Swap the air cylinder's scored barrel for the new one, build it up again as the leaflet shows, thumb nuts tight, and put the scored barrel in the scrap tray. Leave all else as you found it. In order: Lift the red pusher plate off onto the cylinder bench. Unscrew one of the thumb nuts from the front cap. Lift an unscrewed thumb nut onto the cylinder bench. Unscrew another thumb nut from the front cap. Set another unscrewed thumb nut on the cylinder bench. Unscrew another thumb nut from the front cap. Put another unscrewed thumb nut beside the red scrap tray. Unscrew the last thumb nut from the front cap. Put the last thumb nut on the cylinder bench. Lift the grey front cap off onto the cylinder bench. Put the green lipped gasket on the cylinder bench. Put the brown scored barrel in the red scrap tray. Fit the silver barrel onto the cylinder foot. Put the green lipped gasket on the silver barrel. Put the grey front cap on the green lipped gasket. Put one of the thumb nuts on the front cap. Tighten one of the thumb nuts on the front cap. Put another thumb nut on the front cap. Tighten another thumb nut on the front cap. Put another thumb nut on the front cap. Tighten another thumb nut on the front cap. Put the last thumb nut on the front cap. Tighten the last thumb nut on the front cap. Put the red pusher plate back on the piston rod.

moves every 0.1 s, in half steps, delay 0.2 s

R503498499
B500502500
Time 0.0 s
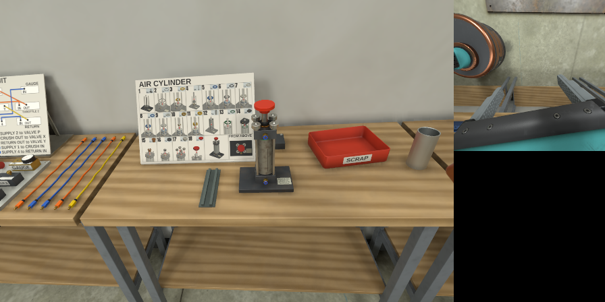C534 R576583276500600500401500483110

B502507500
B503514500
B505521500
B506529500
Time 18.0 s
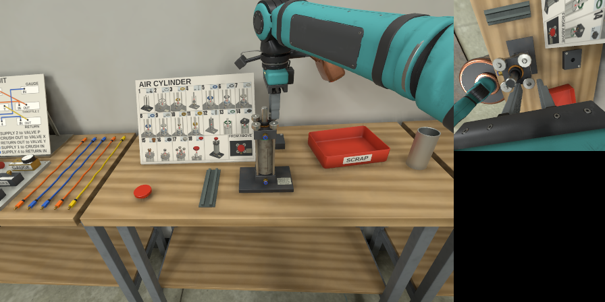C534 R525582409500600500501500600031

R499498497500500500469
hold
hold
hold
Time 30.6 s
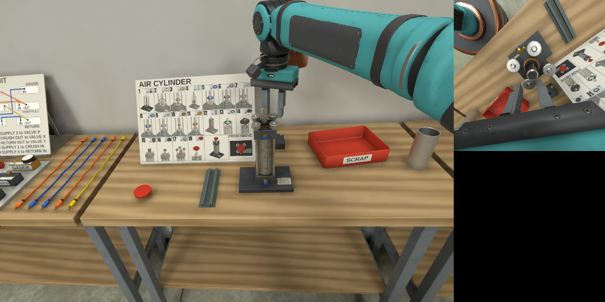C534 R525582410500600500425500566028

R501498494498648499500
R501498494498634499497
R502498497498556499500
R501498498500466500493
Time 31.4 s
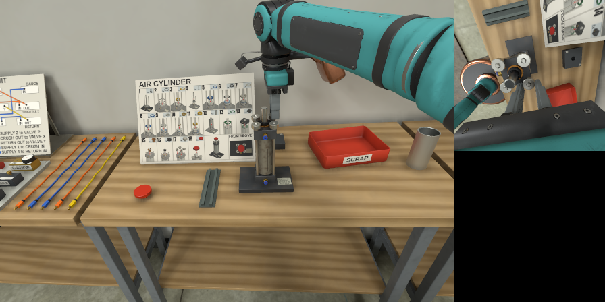C534 R525582409500600500485500599023

R497498501502348501500
R497498498502358501500
R498498499502396501500
R499498497
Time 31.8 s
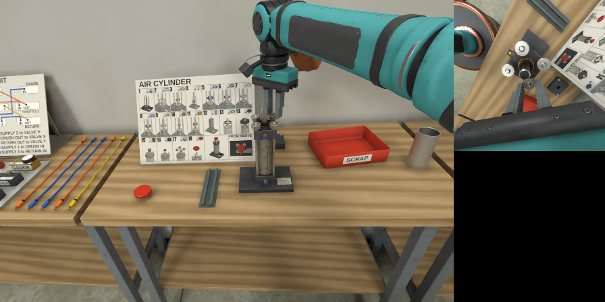C534 R525582410500600500417500556022

hold
hold
hold
hold
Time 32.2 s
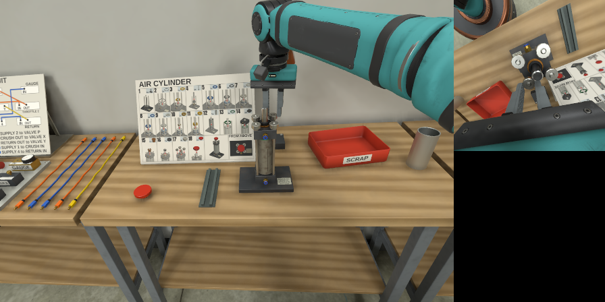C534 R525582410500600501403500524022

R500498496499454502500
R499498497499422502490
R500498496500462500500
R503498495500538500510
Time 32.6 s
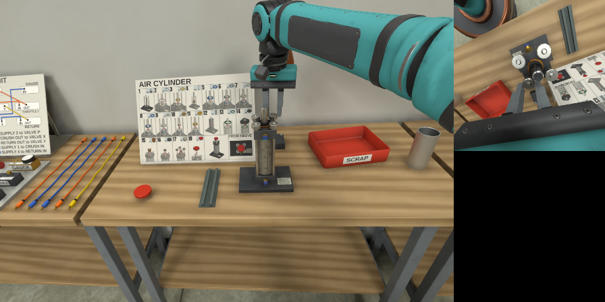C534 R524582410500600501401500513022

R505498496499604502506
R506498494499636502500
R507498497499646502500
R505498496498650499500
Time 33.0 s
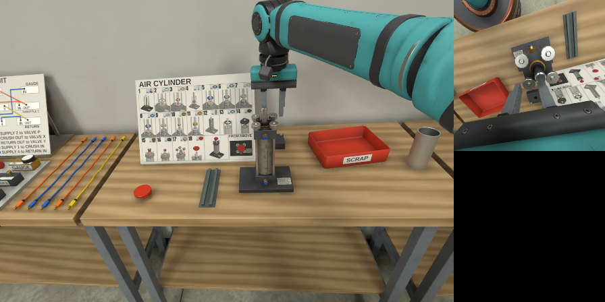C534 R525581410500600501405499530028

R503498495498650499500
R501498494498650499500
R502498492498648499500
R502498492500634500497
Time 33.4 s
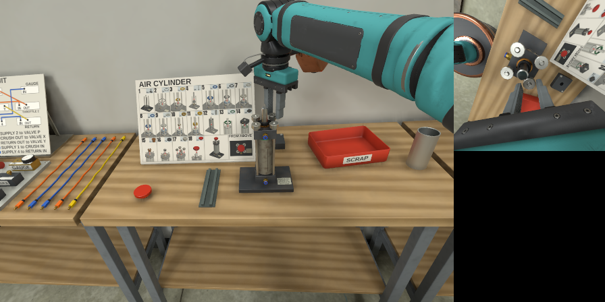C534 R525582409500600500458499591028

R502498497500556500500
R500498500500466500493
R501498503498396499500
R499498502500362500500
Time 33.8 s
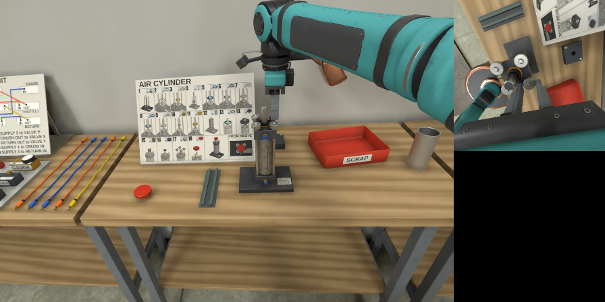C534 R525582409500600501516499599023

R499498502500352500500
R499498502502350501494
R497498501502350501500
R496498500502352501500
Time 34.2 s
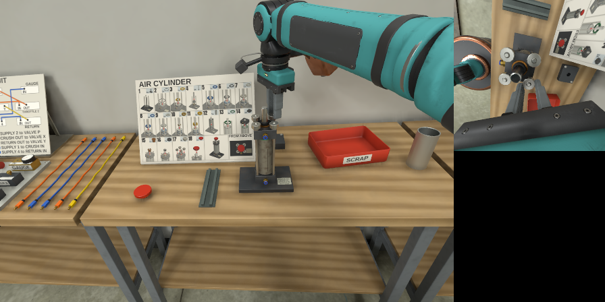C534 R525582410500600500446500584022

R497498498500352500500
R497498498500366500490
R499498497500444500500
R502498497499532502510
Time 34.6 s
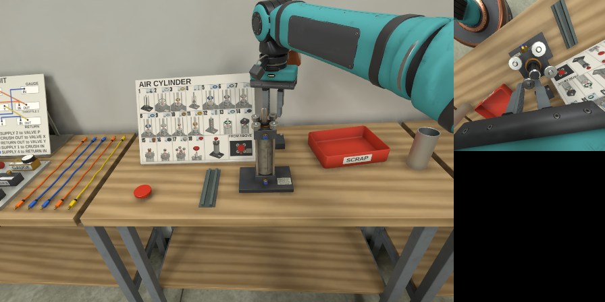C534 R524582410500600500401500517022

R505498496499604502506
R508498495500638500500
R506498494500648500500
R505498496500650500500
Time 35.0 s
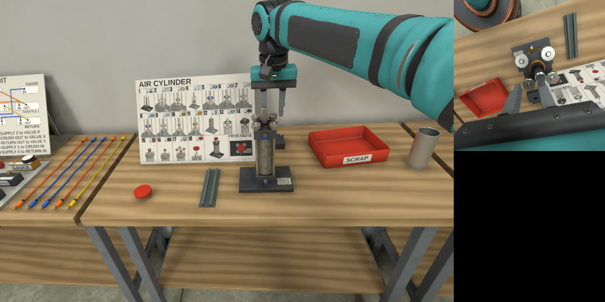C534 R525582410500600500405500530028

R503498495500648500500
R503498495500648500500
R502498492498648499500
R501498494498634499497
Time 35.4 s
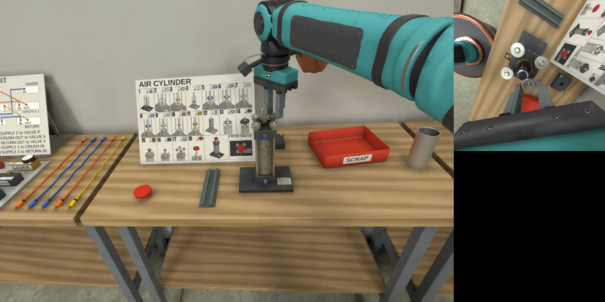C534 R525582409499600500458499591028

R500498496498558499500
R500498500500468500493
R501496503500396500500
R501496503500362500500
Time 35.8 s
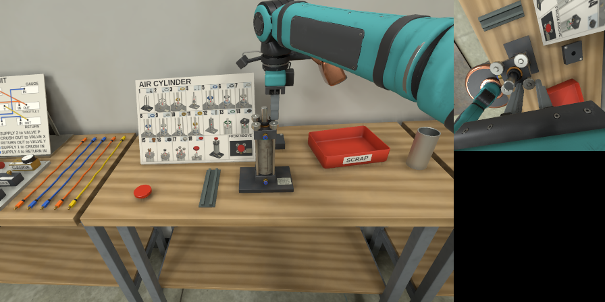C534 R525582409500600500516500599024

R499496502500352500500
R499496502500350500494
R497498501502350501500
R497498501502352501500
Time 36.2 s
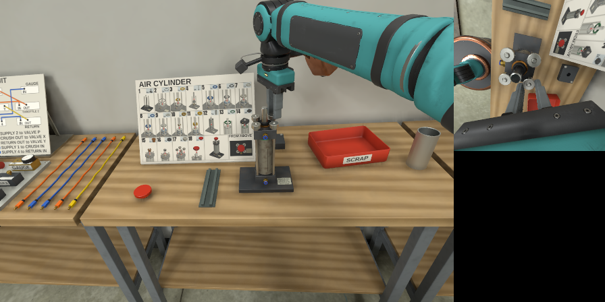C534 R525582410500600500446500584022

R497498498502352501500
R497498498502366501490
R499498497499444502500
R502498497499532502510
